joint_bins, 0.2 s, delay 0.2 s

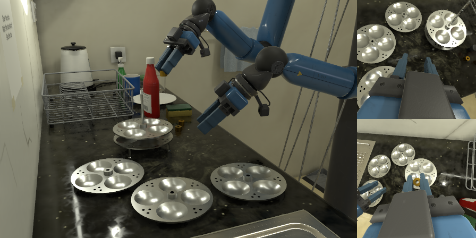R joints -19 11 115 5 -81 -6, 586 -21 235, 64 31 -70, 44 -90 1, 21. L joints -3 -10 117 11 -63 -15, 518 159 119, 68 -20 -71, -28 -96 0, 46. Torso joints 802. Base. Camera 772 909 403, -23 -92 -32, -97 24 0

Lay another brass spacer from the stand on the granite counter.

128 103 134 126 147 129 31 114 143 114 124 128 133 125 128 128 128 128
